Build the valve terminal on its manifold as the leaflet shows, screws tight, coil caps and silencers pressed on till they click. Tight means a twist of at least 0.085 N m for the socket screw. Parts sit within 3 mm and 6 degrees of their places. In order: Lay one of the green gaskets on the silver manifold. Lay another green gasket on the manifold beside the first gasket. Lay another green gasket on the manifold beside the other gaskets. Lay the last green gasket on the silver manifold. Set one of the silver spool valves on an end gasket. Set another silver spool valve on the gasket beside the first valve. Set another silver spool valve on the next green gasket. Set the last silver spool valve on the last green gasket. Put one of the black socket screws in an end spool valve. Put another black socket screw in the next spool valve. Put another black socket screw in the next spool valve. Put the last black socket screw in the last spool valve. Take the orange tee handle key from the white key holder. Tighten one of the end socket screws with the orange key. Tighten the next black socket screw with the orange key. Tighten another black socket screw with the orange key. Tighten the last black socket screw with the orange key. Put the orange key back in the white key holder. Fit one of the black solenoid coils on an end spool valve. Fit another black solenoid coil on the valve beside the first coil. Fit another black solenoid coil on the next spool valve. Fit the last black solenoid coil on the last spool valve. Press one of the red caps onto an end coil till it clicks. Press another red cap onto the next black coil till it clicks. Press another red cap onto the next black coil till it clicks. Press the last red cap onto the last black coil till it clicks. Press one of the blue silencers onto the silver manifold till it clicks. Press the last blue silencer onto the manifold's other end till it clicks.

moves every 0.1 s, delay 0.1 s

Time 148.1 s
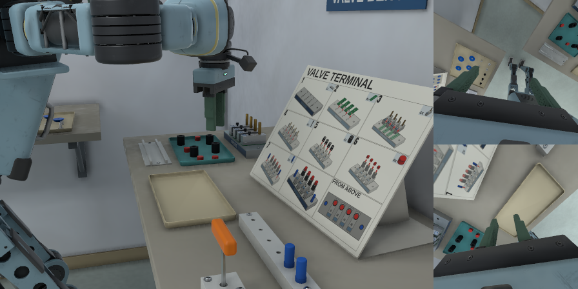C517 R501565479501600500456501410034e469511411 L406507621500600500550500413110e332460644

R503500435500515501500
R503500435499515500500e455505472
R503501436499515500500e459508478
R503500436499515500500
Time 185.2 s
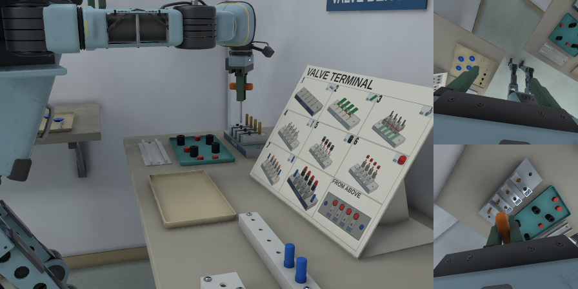C517 R520567573500600500479500402015e489513502 L406507621500600500550500413110e332460644

hold
R500500500500498500500
hold
hold
R500502500
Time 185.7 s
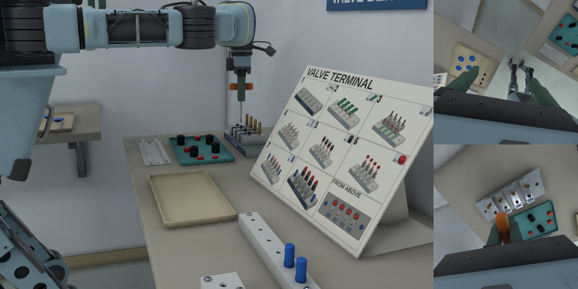C517 R520567573500600500500500400015e489513502 L406507621500600500550500413110e332460644

R500504499
R500506499
R500505500
R500505500
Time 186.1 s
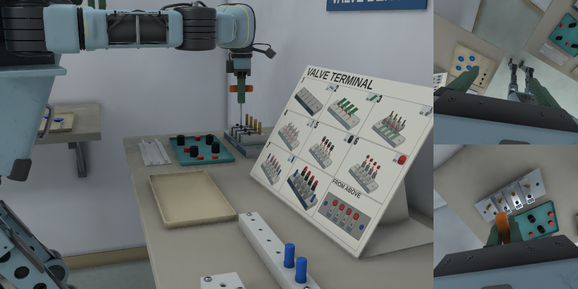C517 R520569573500600500500500400015e489513502 L406507621500600500550500413110e332460644

R500504500
R499503500500505501500
R500502500500514501500
R500502500500532500500
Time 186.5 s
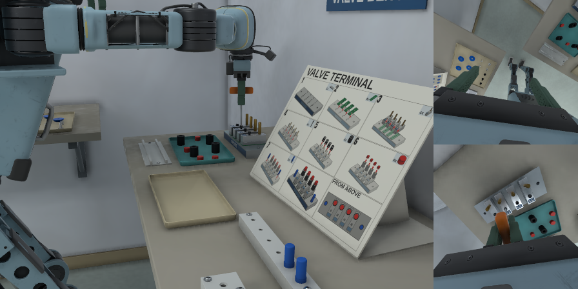C517 R520570573500600500494500400015e489514502 L406507621500600500550500413110e332460644

R499502500500549500500
R500502500500556500500
R500502501500558501500
R500501501500558500500
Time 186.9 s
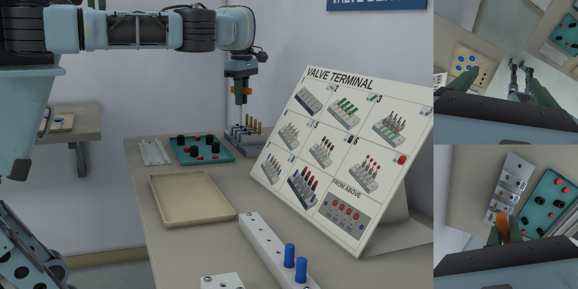C517 R520570573500600500431500427015e489514502 L406507621500600500550500413110e332460644

R500501500500558500500
R500501500500559500500
R500501500500559500500
R500501500500558500500
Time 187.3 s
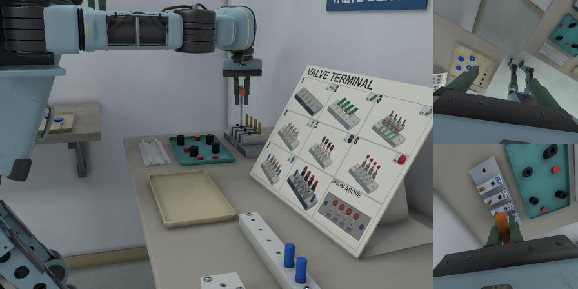C517 R520570573500600500400500506015e489515503 L406507621500600500550500413110e332460644

R500501500500557500500
R500501500500558500500e500498499
R500501500500558500500
R500501500500558500500
